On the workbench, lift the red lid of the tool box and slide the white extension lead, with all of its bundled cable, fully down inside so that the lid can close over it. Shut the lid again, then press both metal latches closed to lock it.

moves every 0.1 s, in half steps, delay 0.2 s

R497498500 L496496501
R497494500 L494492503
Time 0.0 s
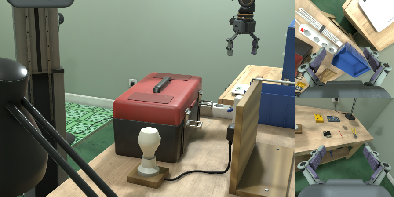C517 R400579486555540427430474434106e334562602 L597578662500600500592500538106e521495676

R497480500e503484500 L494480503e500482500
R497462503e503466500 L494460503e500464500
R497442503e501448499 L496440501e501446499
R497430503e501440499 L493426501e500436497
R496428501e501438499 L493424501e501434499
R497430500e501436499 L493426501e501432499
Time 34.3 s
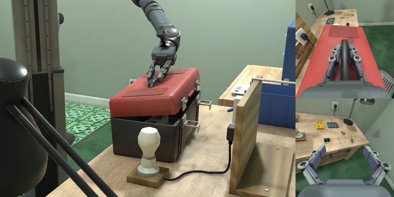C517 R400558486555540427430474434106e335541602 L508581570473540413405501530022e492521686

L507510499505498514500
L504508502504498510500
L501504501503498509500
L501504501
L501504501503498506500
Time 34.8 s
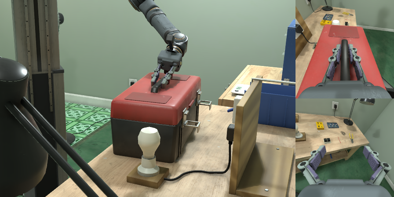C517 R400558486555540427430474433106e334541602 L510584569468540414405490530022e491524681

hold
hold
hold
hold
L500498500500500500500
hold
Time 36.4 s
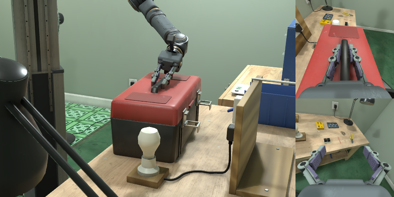C517 R400558486555540427430474434106e335541602 L510584569468540414405488530022e491524681

hold
L499498501
L499498501500502500500
L500494503503510497500
L503488503506518494500
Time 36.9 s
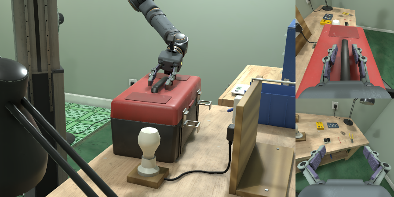C517 R400558486555540427430474434106e335541602 L510584569468540414405488530045e491524681

L506478500509530486500
L507470496509538480500
L510464490510544476500
L513462488512544472500
L516464485512544469500
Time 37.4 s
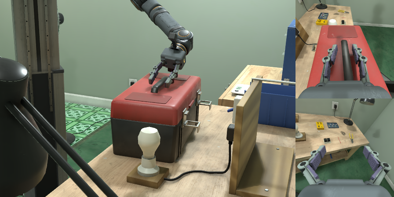C517 R400558486555540427430474434106e335541602 L511581569458546421410493543045e496523677

L519466482512542466500
L520468478511542465500
L522472476512540463500
L523478475512540461500
L525482474512538461504
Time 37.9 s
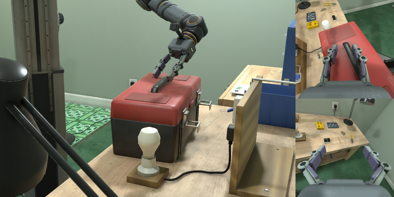C517 R400558486555540427430474434106e335541602 L515575566449560438426506567045e500522666

L525486471511536459500
L525490471511536459507
L526496469512536458500
L526498469512536458504
L528502468514534459500
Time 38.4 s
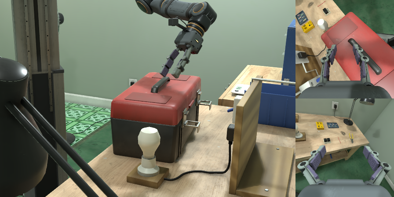C517 R400558486555540427430474434106e335541602 L520573560454577455447516583053e500524652

L529502467514534459507
L530504465514534459500
L532504464512536458500
L531506462512536458500
L532506461512536458500
